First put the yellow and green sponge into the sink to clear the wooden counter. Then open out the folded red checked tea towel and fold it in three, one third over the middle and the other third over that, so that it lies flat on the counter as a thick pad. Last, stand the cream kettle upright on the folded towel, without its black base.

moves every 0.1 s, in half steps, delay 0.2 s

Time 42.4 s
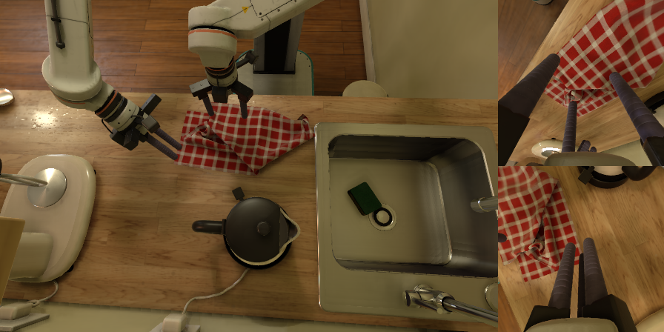C573 R453649309547584473526458413026e439548415 L491654340500600499584500446094e581572385

R526508580511486528500 L620504493502460499500e588482512
R530510581513486527515 L618512494501460497504e583486515
R535514577512486525500 L606518495499464498500e569494513
R540518571510486526514 L587524495500470500500e556502511
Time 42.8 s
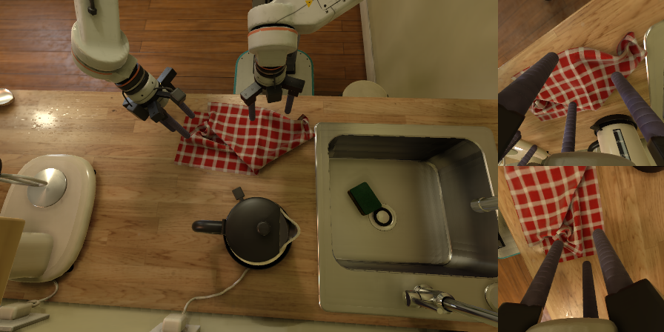C573 R458650327532593484542471414061e453538421 L517655338499600500597501474098e602566388

R542524566510486526500 L560528497502478499500e535508505
R544530559510486526515 L538526500501484497500e518510498
R547538548510486526500 L519514500e505508496
R547540535510488524500 L504502501500498500504
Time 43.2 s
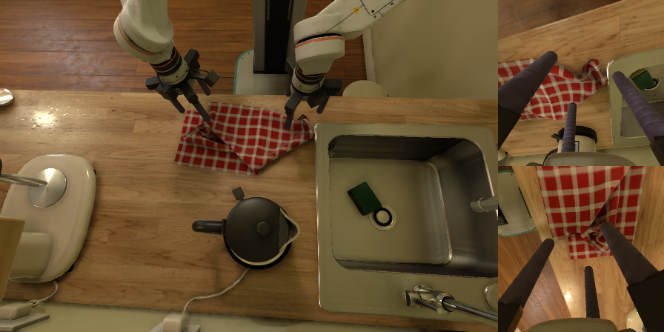C573 R467655342514599493556487418089e473533425 L534660337499600500600501495099e612567390

R530524522507492515500 L499498503500500500500
hold
hold
L497498503500500500497
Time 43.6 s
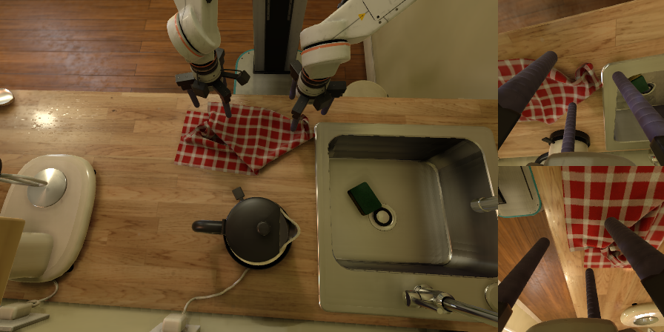C573 R475662348500600499563500422099e485536425 L536662337500600500600500497103e612567390

hold
hold
hold
hold
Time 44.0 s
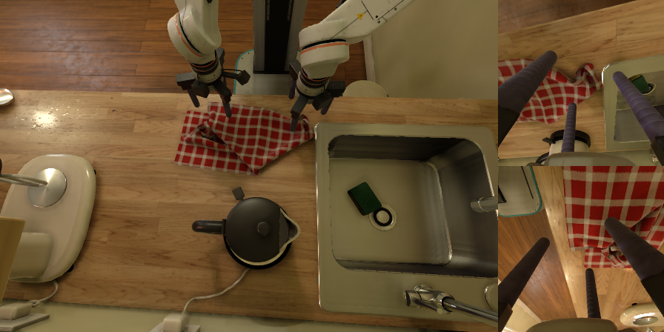C573 R475662348500600500563500422099e485536425 L535662337500600500600500497100e612567390

hold
R499500503 L497498503
R498500501
hold
R499498503
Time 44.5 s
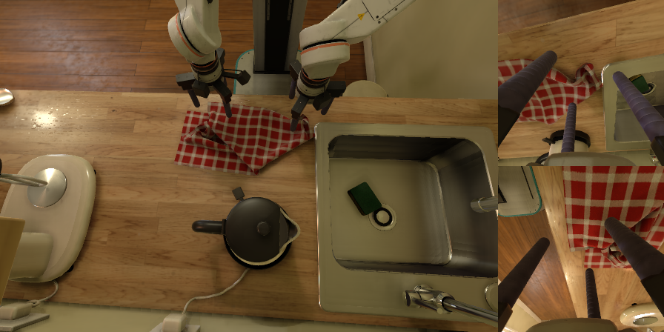C573 R475662348500600500563500422099e485536424 L535662337500600500600500497100e612567390

hold
R501500502 L499500503500498500503
R501514502498500501500 L494514502498490501503
R500530500497500503500e495512478 L489532504498482501494
R499536498497500503500 L487540506498480501500
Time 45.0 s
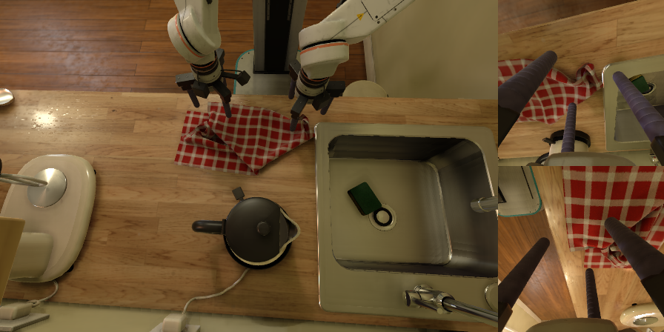C573 R474662348500600499563499422099e485536424 L535662337500600500600500499103e611567390

R499536498495500504500 L487538504498480501500
R501532502 L491530505498486501500
R501522504 L499522503e495518491
R501514502 L501514502
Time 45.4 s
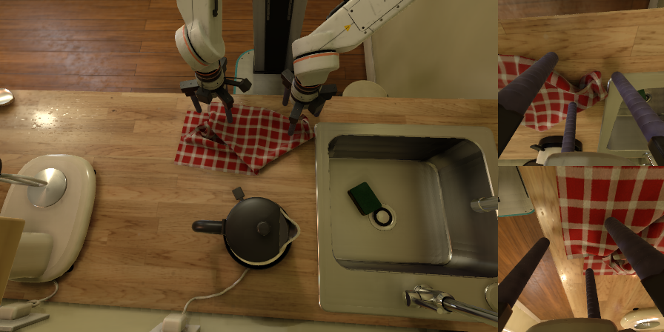C573 R475671347497600497563499422099e486539420 L532671338500600499599500514096e607568388

R501506502 L501506502
R499502503
R499502503 L499500503
hold
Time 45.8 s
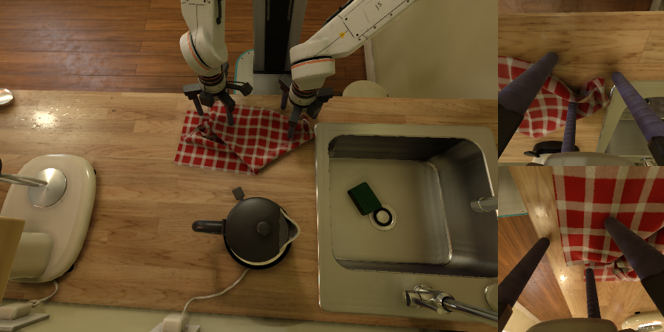C573 R475674347497600496563499422099e485540419 L532674338499600498599501515096e608569388

hold
R503500497500500500485 L498500494500500500486
R508502491500500500470 L494500489500500500471
R511502488 L494500487
